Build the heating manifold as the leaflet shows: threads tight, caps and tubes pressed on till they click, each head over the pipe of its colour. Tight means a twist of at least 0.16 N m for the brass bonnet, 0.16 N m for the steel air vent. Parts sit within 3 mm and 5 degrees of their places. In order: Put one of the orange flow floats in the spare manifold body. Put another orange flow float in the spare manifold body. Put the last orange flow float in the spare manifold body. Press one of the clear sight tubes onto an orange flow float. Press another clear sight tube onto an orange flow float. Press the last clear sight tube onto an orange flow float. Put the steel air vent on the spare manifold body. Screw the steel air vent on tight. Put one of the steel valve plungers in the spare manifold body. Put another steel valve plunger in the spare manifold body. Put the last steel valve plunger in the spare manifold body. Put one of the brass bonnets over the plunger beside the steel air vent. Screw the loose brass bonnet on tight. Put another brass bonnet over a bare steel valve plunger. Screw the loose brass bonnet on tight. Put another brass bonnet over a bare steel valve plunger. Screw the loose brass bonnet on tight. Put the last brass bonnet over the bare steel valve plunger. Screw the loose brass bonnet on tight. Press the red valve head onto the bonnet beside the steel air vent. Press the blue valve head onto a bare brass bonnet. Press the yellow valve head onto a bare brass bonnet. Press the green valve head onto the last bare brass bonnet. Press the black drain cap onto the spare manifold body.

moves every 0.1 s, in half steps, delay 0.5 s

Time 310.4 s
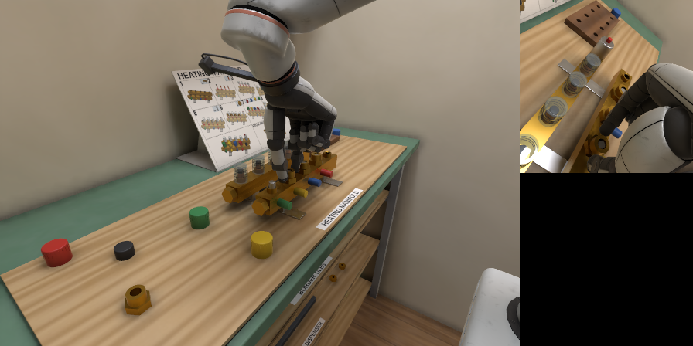C524 R515556385500600500557500582018t520539676i522595678m510563592r486559582l469558575e595466324

R503502500m500500503r500500503l500500502
R503502500l500500501
hold
Rt500501500i500498500
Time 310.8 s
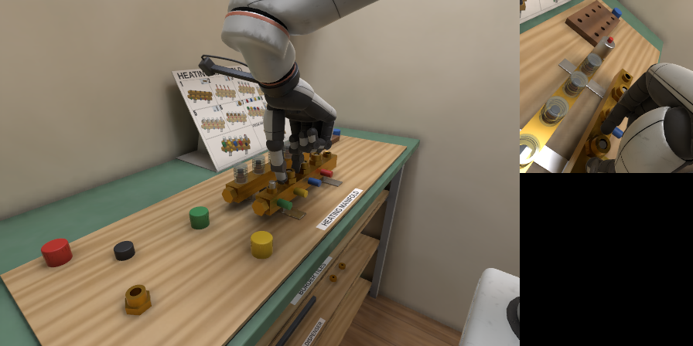C524 R515557385500600500556500583020t521537676i521596678m509562601r486557589l469556581e595466324

Rt500507500i500492500
Rt500511500i501487500
Rt500511500
Rt501503499i501495498m500500499
Rt501513495i502486494m500500496r500500497l501500497
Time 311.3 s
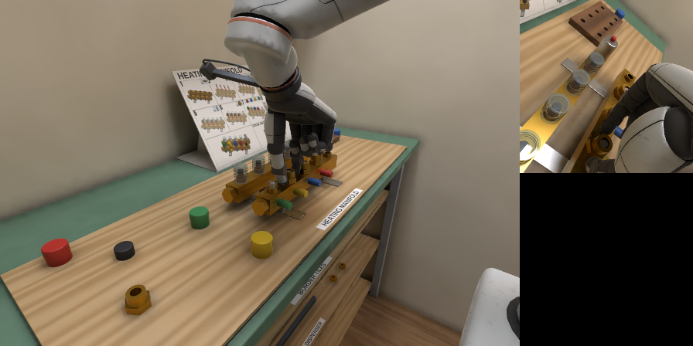C524 R515558385500600500555500584020t521537676i521596678m509562605r486557593l470556584e595466323

Rt502523492i504477491m500499495r500500496
Rt502525492i504475491m500500495r500500496l501501496
Rt502526492i504474491m500500495r500500496l501501496
R500502500500510500500m500500495r500500496
